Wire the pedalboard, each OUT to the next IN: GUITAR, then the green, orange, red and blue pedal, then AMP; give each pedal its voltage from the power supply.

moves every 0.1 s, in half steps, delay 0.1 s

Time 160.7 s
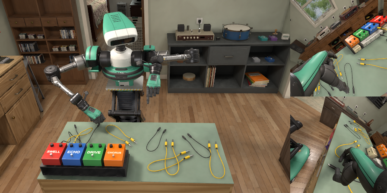C532 R418740560502600509597500476010t517529606i518564607m506544574r490540565l479539559e338678620 L504682541490599493514509599072t515512623i515394623m506456574r490460566l479461560e577654622

Rt500500501m500500501r500500501
hold
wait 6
R500520503500498500500
R500542506
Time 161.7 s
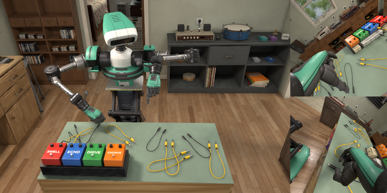C532 R418741560502600509597500476010t517529607i518565607m506543575r490540566l479539560e338678620 L504682541490599493514509599072t515512623i515394623m506456574r490460566l479461560e577654622

R500548506
R500538503
R500522500498500501500
hold
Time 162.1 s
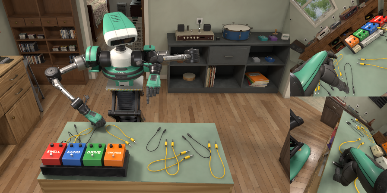C532 R418749561502600509597500477010t518529606i518565607m506543575r490540566l479539560e339681619 L504682541490599493514509599072t515512623i515394623m506456574r490460566l479461560e577654622

hold
Rt500503500i500498500
Rt500505500i500496500
Ri500496500
Ri500496500
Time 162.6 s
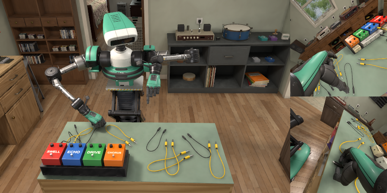C532 R418749561502600508597500477007t518531606i518563607m506543574r490540566l479539560e339681619 L504682541490599493514509599072t515512623i515394623m506456574r490460566l479461560e577654622

Ri501496500
Rt500501500i501496500
Rt500502500i500496500
Rt500503500i500496500
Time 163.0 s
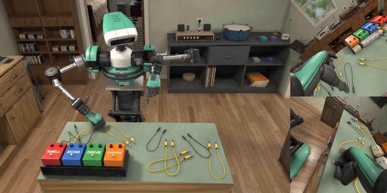C532 R418749561502600508597500477002t518534606i519558607m506543574r490540566l479539560e339681619 L504682541490599493514509599072t515512623i515394623m506456574r490460566l479461560e577654622

Rt500500499i500499500
Rt501502498i501497498m500500498r500500498l500500498
R498502501t501506497i501495497m500500497r500500497
Ri501494497m500500497r500500497l500500497
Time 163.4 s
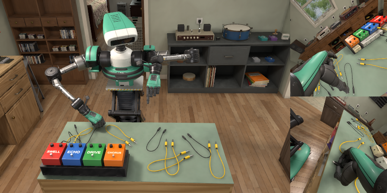C532 R418749561502600508597500477000t518535605i519557607m506543573r490540565l479539559e339681619 L504682541490599493514509599072t515512623i515394623m506456574r490460566l479461560e577654622

Rt500507497i501494497m500500497r500500497
Rm500500497r500500497l501500498
Rm500500497r500500497l501501498
Ri501494497m500500497r500500497l501501498
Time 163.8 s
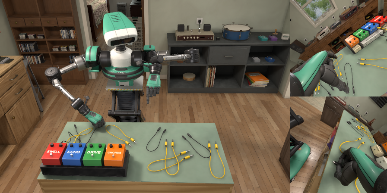C532 R418749561502600508597500477000t518536605i519556607m506543570r490540562l479539556e338681619 L504682541490599493514509599072t515512623i515394623m506456574r490460566l479461560e577654622

Rm500500497l500500498
Rm500500497r500501497l500500498
hold
Rm500501498l500501498
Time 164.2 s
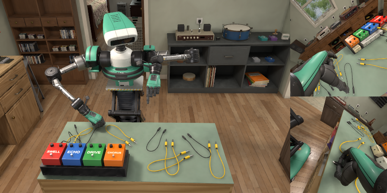C532 R418749561502600508597500477000t517536605i519556607m506543565r490541558l479540553e338681619 L504682541490599493514509599072t515512623i515394623m506456574r490460566l479461560e577654622

hold
Rm500501498r499501499
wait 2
Rr500501499l500501499
R500498500
R509486498
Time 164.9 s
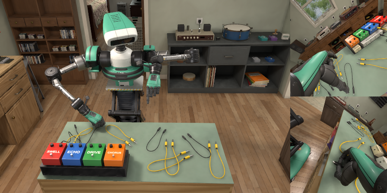C532 R418749561502600508597500477000t517536605i519556607m506545563r490542556l478542551e338681619 L504682541490599493514509599072t515512623i515394623m506456574r490460566l479461560e577654622

R519470492
R538462483
R553462476
R563466470
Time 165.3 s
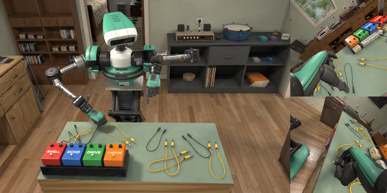C532 R425742558502600509597500477000t517536605i519556607m506545563r490542556l478542551e342680614 L504682541490599492514509599072t515512623i515394623m506456574r490460566l479461560e577654622

R567472467e541494449
R569472467e547490447
R569466467502502499500e548488449
R565446468509512495500e546486456
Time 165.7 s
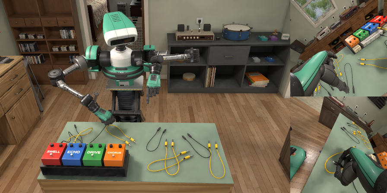C532 R440736551502600509597500476000t517536605i519556607m506545563r490542556l478542551e352678603 L504682541490599493514509599072t515512623i515394623m506456574r490460566l479461560e577653622

R556420471518524493500e538476465
R537396476525534489500e522464479
R515390487532540486500e504464492
R504386492534544481500e490466503
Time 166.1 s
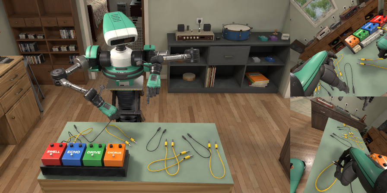C532 R449719546511597523591500459000t517536605i519556607m506545563r490542556l478542551e357674598 L504682541490599493514509599072t515512623i515394623m506456574r490460566l479461560e577653622

R502390496533546477500e483470511
R502388496530544474500e482472516
R500386494529544473500e480472517
R502384493528544471500e482474516
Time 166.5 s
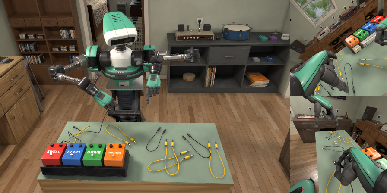C532 R450694546536585537573499431000t517536605i519556607m506545563r490542556l478542551e354667600 L504682541490599493514509599072t515512623i515394623m506456574r490460566l479461560e577653622

R504382492527544470500e480472520
R506378495522544468500e481470521
R509378498518542466500e483464523
R506378498516542466500
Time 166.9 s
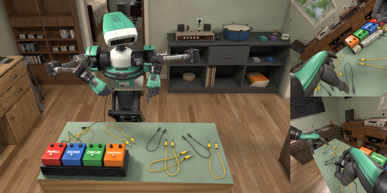C532 R452668544566567534546500411000t517536605i519556607m506545563r490542556l478542551e350661604 L504682541490599493514509599072t515512623i515394623m506456574r490460566l479461560e577653622

R503376495513542466500
R503378497510540465500
R503380500507538465500
R506390500504536468500e495450525
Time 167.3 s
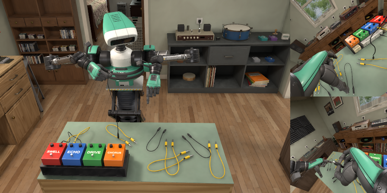C532 R454638542590542513514500401000t517536605i519556607m506545563r490542556l478542551e346651610 L504682541490599493514509599072t515512623i515394623m506456574r490460566l479461560e577653622

R508404501502532472500e503446521 L498500501t500498501i500502501
R507426502500524479500 L492510499501500504500
R506448500500516484500 L480526496503498510500t500499500i500507502
R502470496501510492500 L466544494506498516500t500495501i500504501
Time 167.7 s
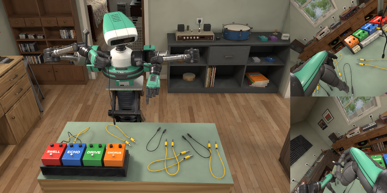C532 R456621542596527496496499400000t517536605i519556607m506545563r490542556l478542551e346642614 L502684541487599494513508599068t515510624i515398625m506456574r490460566l479461560e577654622

R500488494 L455560494505498522500t500493501i500505501
R500500494 L447572493508496528500t500493501i500505500
R502500496 L441582495509496532500t500493500i500507500
R502500496 L438586495509496532500t500490500i500510500
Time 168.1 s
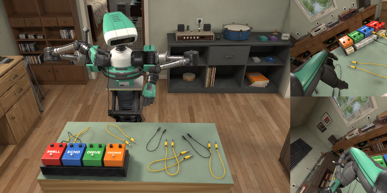C532 R456620541596526495494500400000t517536605i519556607m506545563r490542556l478542551e347641614 L492697540471596498510505599057t515503625i515404626m506456574r490460566l479461560e576656619

R502500496 L438586492507496533500t500498500i500502500e484518469
R502502496 L445576491507496530500t500489500i500512500m500500498r500500498l500500498
R502500496 L454564495505496527500t500498500i500503500m499500500r499500500l501500500
L462552498504496520500t500493500i500507500m500500501r500500501
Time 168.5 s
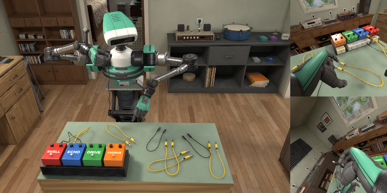C532 R456620540596526495494500400000t517536605i519556607m506545563r490542556l478542551e347641613 L479714538451587503507501600042t515493625i515415626m506456573r490460565l479461559e573660613

R502500499 L472540498502498514500t500498500i500504500m500500501l500500501
R502500499t502506498i501493497r500501500 L483524499501500510500
Lt500498500
Lt500497500i500501500
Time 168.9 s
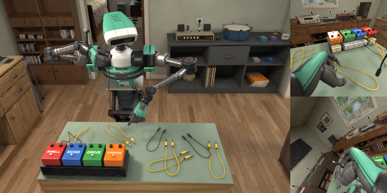C532 R457620539596526495494500400000t518536606i519556607m506545563r490543556l478542551e348641613 L473721538443582504506500600037t515490625i515420626m506456574r490460566l479461560e571665609

L501498502
Lt500500499i500501500
Lt500494499i500508499m500500499r500500498l500500499
Lt500499500i500500499m500500501r499500500l501500500
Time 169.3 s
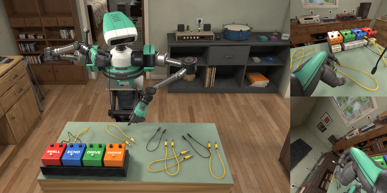C532 R457620539596526495494500400000t518536606i519556607m506545563r490543556l478542551e348641613 L473721538442582503506500600034t515488624i515421626m506456574r490460566l479461560e571665609

Lt500499500i500498500m500500501
Lr500500501
hold
Lm500500499
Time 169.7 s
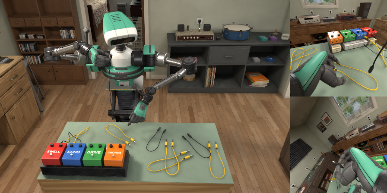C532 R457620539596526495494500400000t518536606i519556607m506545563r490543556l478542551e348641613 L473721538442582503506500600032t515486624i515421625m506456575r490460566l479461560e571665609

hold
hold
hold
hold
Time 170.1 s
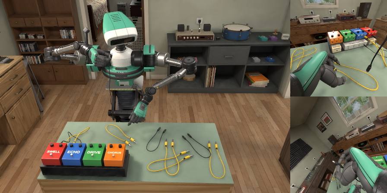C532 R457620539596526495494500400000t518536606i519556607m506545563r490543556l478542551e348641613 L473721538443582503506500600032t515486624i515421625m506456574r490460566l479461560e571665609

hold
hold
hold
hold
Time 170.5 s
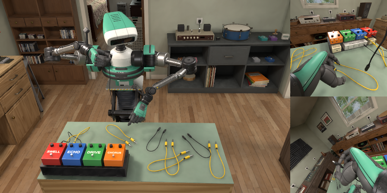C532 R457620539596526495494500400000t518536606i519556607m506545563r490543556l478542551e348641613 L473721538443582503506500600032t515486624i515421625m506456574r490460566l479461560e571665609

hold
hold
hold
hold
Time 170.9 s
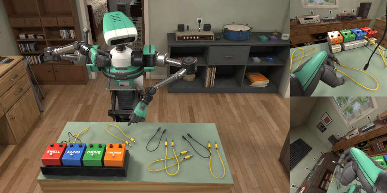C532 R457620539596526495494500400000t518536606i519556607m506545563r490543556l478542551e348641613 L473721538443582503506500600032t515486624i515421625m506456574r490460566l479461560e571665609

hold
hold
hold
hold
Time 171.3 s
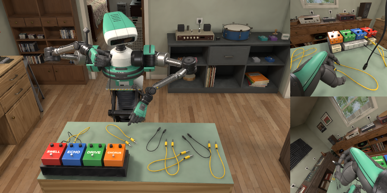C532 R457620539596526495494500400000t518536606i519556607m506545563r490543556l478542551e348641613 L473721538443582503506500600032t515486624i515421625m506456574r490460566l479461560e571665609

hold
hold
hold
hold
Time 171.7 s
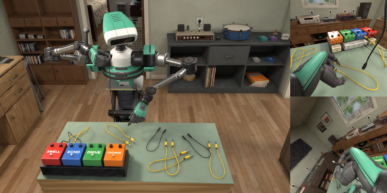C532 R457620539596526495494500400000t518536606i519556607m506545563r490543556l478542551e348641613 L473721538443582503506500600032t515486624i515421625m506456574r490460566l479461560e571665609

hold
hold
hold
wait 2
L480500507503498497500t500498500i500502500
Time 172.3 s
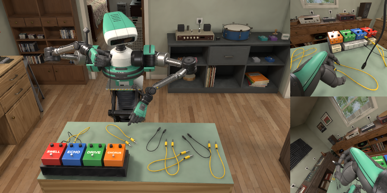C532 R457620539596526495494500400000t518536606i519556607m506545563r490543556l478542551e348641613 L473721538443582503506500600032t515486624i515421625m506456574r490460566l479461560e571665609

L458502515505498496500t500492499i500508499m500500499r500500498l500500499
L437502522506500495500t500495500i500505500m500500501r500500499l500499500e467494458
L427500522507500496500t500494500i500505500m500500499e460490453
L429500516t501486498i502513498m500500498r500499498l500500498e454492452
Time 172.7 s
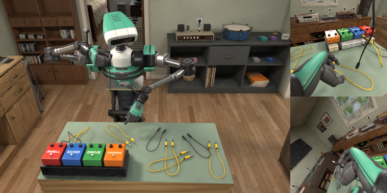C532 R457620540596526495494500400000t518536606i519556607m506545563r490543556l478542551e348641612 L466721541444583505505497600024t515480624i515426625m506457574r490460565l479461559e567664604

L441498508t500499500i500502500m500500501r500500501l500501500
L457500505t500494499i500508499m500500501r499500500l500500499
L470498502t499506501i499494501m500500502r500500502l500500501
L484500500r500500501
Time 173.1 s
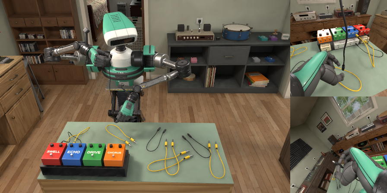C532 R456620539596526495494500400000t518536606i519556607m506545563r490543556l478542551e348642612 L453721543445583507505495600014t516474623i516433625m506457574r490460565l479461559e559663595

hold
hold
Rt500506497
hold
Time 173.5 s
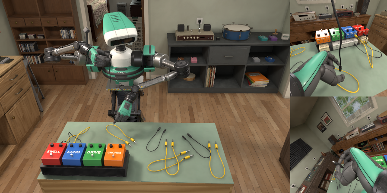C532 R457620539596526495494500400000t518536606i519556607m506545563r490543556l478542551e348642612 L451721543445583507505495600020t515478624i515428625m506457575r490460566l478461559e557664594

hold
hold
Lt500496500i499505500
hold
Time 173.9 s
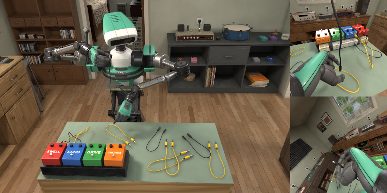C532 R457620539596526495494500400000t517536606i519556607m506545563r490543556l478542551e348642612 L451722543445583507505495600020t515478624i515428625m506457575r490460566l478461559e557664594

Lt500496500i500505500
Lt500497500i500505500
Lt500497500i500505500
Lt500497500i500505500
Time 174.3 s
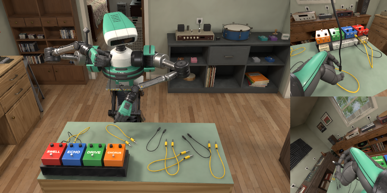C532 R457620539596526495494500400000t517536606i519556607m506545563r490543556l478542551e348642612 L451722543445583507505495600011t515473624i515436626m506457575r490460566l478461559e557664594

Lt500497500i501506500
Lt500497500i501506500
Lt500497500i501506500
Lt500496500i501506500
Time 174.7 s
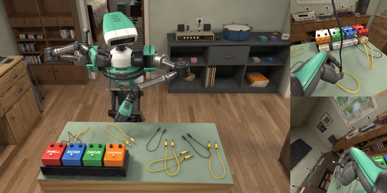C532 R457620539596526495494500400000t517536606i519556607m506545563r490543556l478542551e348642612 L451722543445583507505495600005t515469624i516442626m506457575r490460566l478461559e557664594

Lt500496500i501506500
Lt500501500
Lt501495498i501507497m500500499r500500499
Lt501489496i501511495m500500497r500500497l501500498
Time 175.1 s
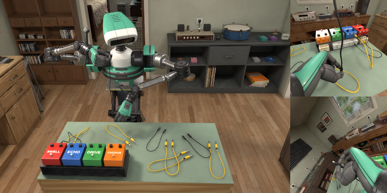C532 R457620539596526495494500400000t517536606i519556607m506545563r490543556l478542551e348642612 L451722543445583507505495600002t515469624i517447626m506457574r490460566l478461559e557664594

Lt502484495i502512494
Lm500500497r500500497l501499497
Li502513495m500500497r500500497
Lm500500497r500500497l501500498
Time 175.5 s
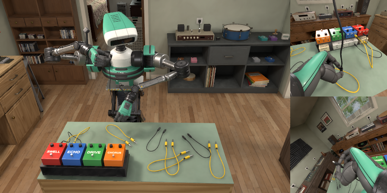C532 R457620539596526495494500400000t517536606i519556607m506545563r490543556l478542551e348642612 L451722543445583507505495600000t515467624i517447625m506457570r490460562l479460556e557664594

Lm500500497r500500497l500500498
hold
Lt501489497i502511496m500500497r500499497l500500498
Lt501493499i501507498m500500497l500499498
Lt501495499i501505498
